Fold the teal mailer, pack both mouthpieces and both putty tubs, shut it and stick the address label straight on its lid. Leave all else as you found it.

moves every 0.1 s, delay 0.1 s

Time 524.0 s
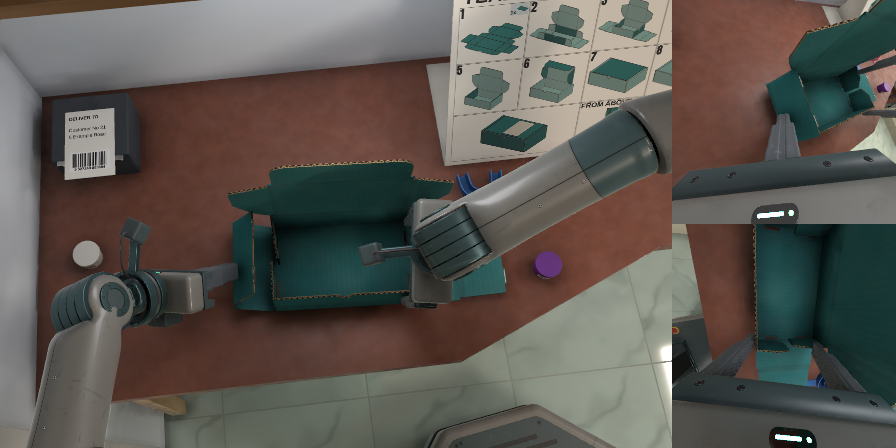C571 R525755322494598520506480598106e606666336 L460752319546580538589456484000e436674213

L527491504
L534493504500499501526
L539496503500499503500
L540500503499497506509
L531510501499494513500
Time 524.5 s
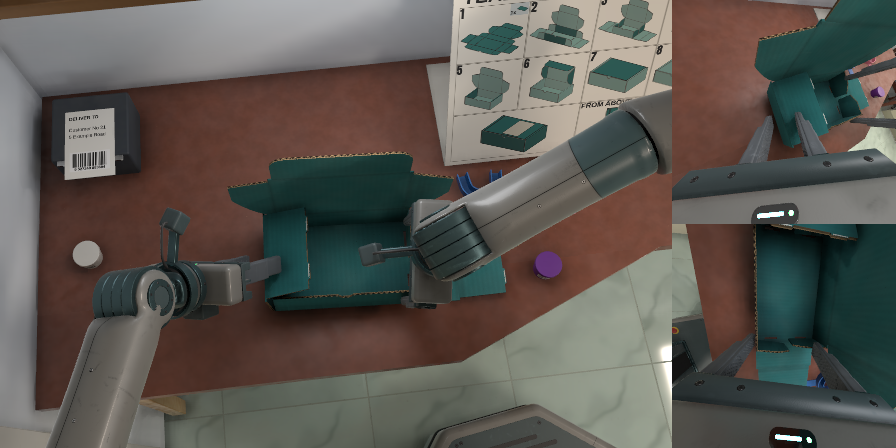C571 R525755322494598521505480598107e606666336 L471749321543582538590459486050e436672213

L520518499499491520497
L509522498499490525500
L502523498500489526495
L500524499500489525500
L501527499499490522500
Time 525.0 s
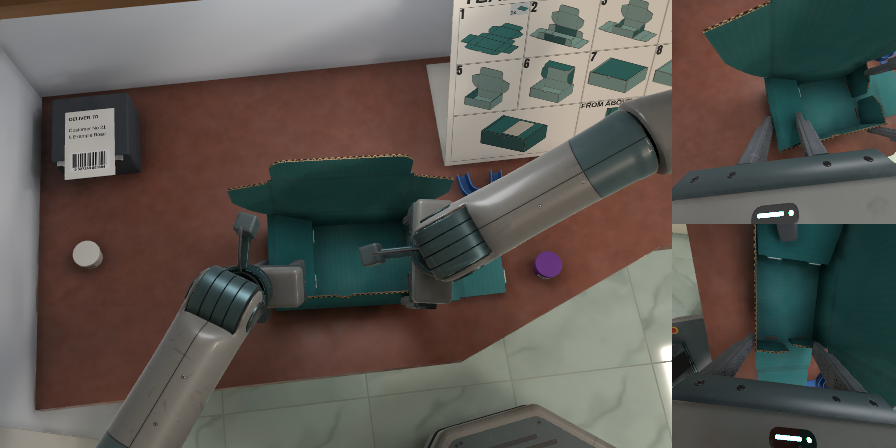C571 R524755322493598521505480598107e606666336 L477755320514590541599486498043e437675215

L499525500498491520497
L496521501498492518500
L495517501
L495513500499498505490
L496511499500500499500
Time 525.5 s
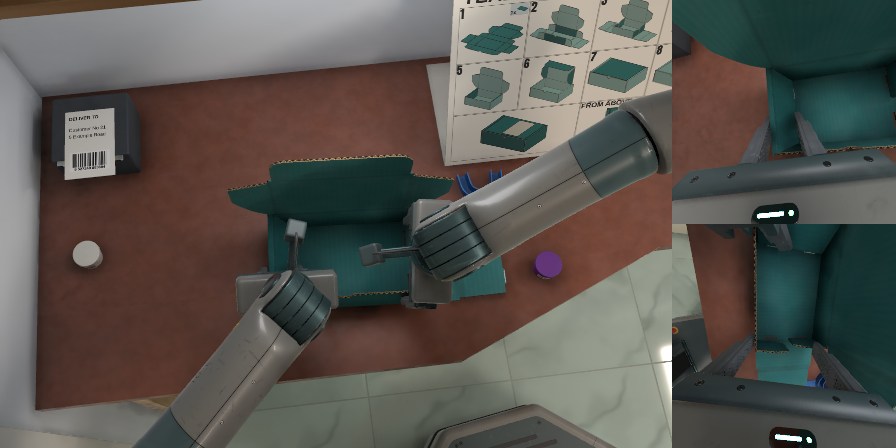C571 R525755322493598521505479598107e606666336 L475762320487591540599510509032e440685222

L497510499500501496490
L497508499500502494469
L498508499500503494500
L499508499500502495500
L498509499500501498500
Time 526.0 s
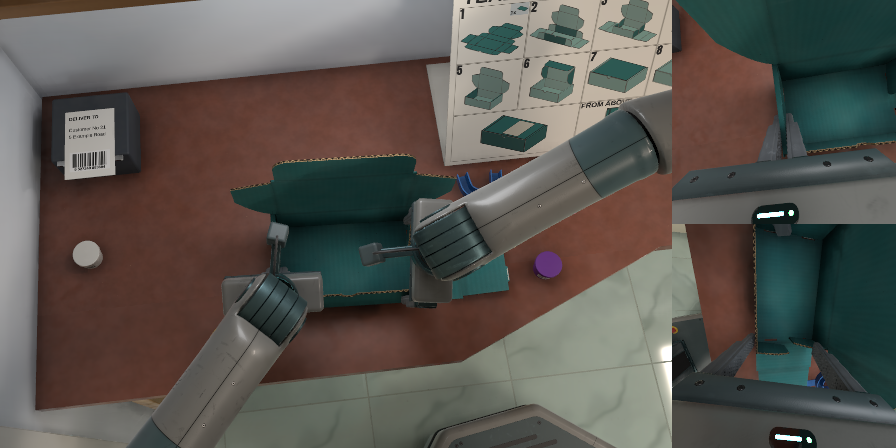C571 R525755323494598521505479598107e606666336 L474763320497591541600501505008e439683220

hold
hold
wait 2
R502491496
R501475495495502500510
R498461493491510505500
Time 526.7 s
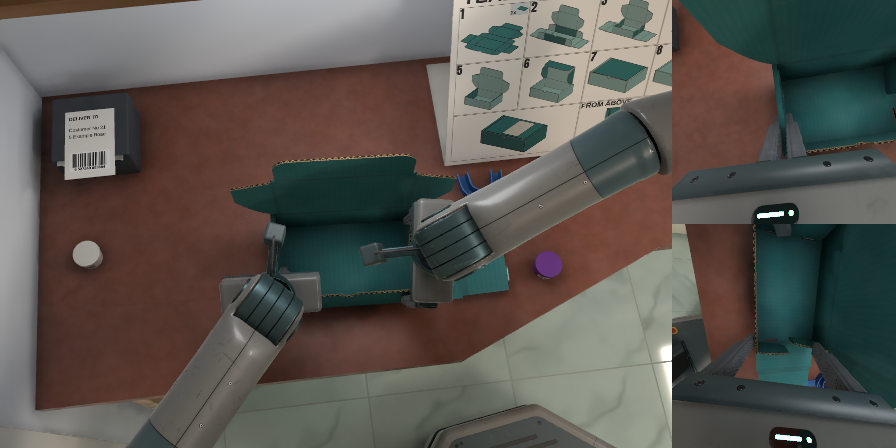C571 R525755323493598521505480598107e606666336 L474763320498591541600500505008e439682219

R493455493488521510489
R487466496483533516500
R480479502479542520479
R475489507476548523500
R472493509475550525479e535544503
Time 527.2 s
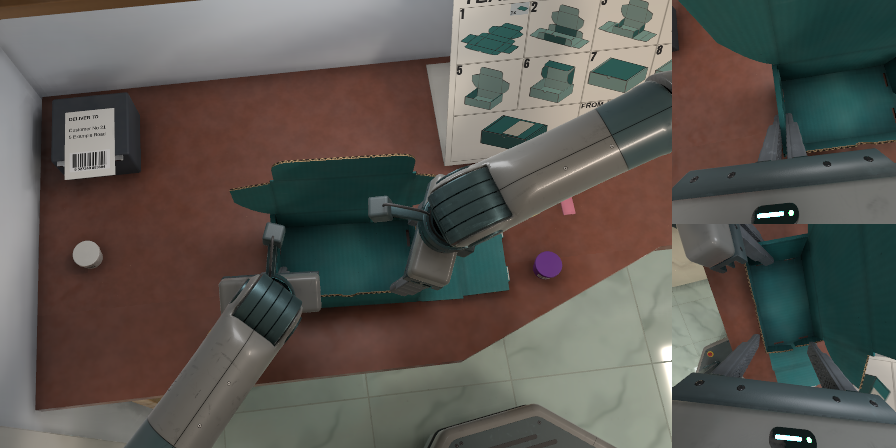C571 R521741321484598508535499594085e613663340 L474763320498591541600500505008e439682219

R472494511475551525500e535547500
R472494512475551525479e533552495 L498509499500500501515
R470495513476551525500 L498509499500500501506
R464495513477548524478
R452499509483537519500
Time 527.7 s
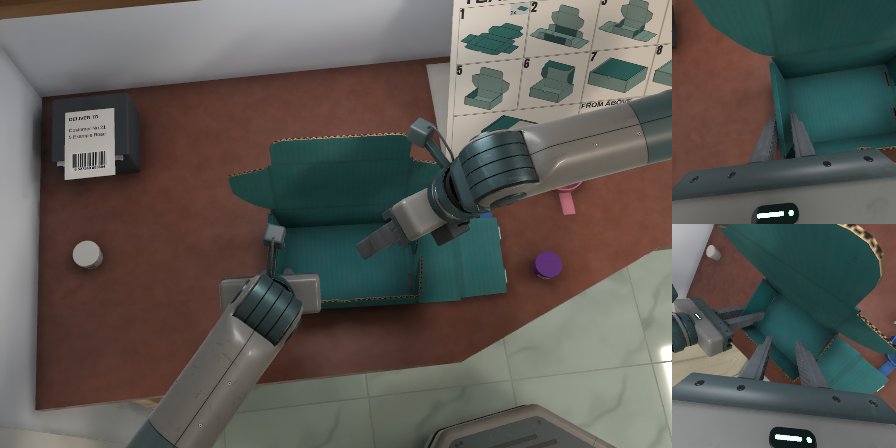C571 R510739325453588497579543544043e626681340 L474765320498591540600500505015e439683219

R439504504489523513489 L500499498500500500495
R428510499
R426516497499504503491
R438519496
R456521497
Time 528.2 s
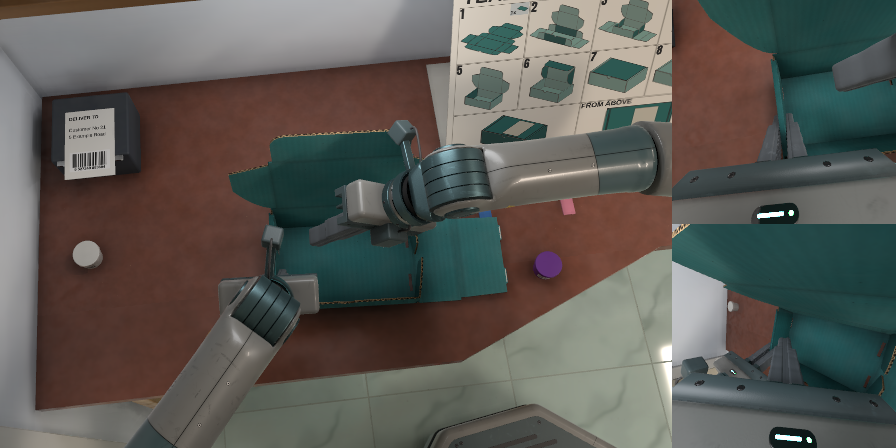C571 R486741327438579501578561508000e613691331 L474766320498591541600500505009e439682218

R476520498
R490519499
R498517499501500500500
R500515498
R501513499
